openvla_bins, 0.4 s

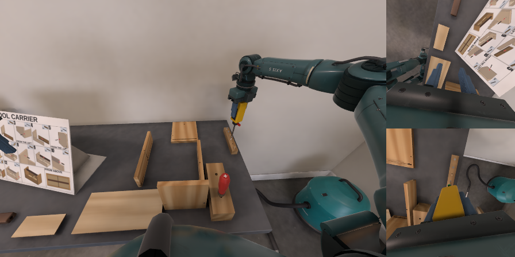R 204 -72 625, 0 76 65, 89 -29 34, 42. L -479 70 337, 0 77 64, -16 -63 76, 40. Base. Head -11 40. Camera 552, 0 -77 -64

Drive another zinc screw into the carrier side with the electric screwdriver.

128 126 126 128 128 128 74 128 128 128 128 128 128 92 128 128 128 128 128
